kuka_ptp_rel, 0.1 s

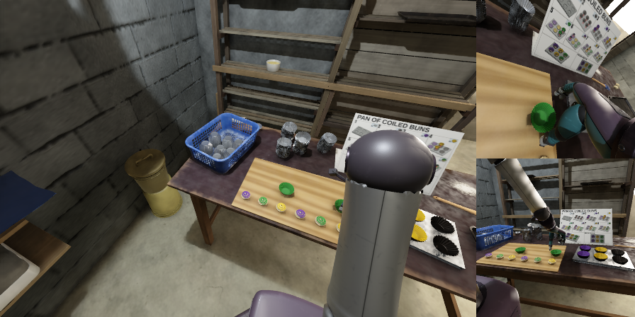R joints -15 37 -26 108 -7 4 34, 578 -88 75, 0 0 -100, 87 -49 0, 91, tips 15 -6 125, 24 100 125, 6 100 125, -10 40 66, -21 39 59. Torso joints 705. Camera 18 184 744, 66 26 -70, 36 -93 0

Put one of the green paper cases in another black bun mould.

PTP_REL {A1 -0.01, A2 0.60, A3 0.03, A4 -0.07, A5 0.13, A6 -0.46, A7 0.14}
GRIP(90.6)
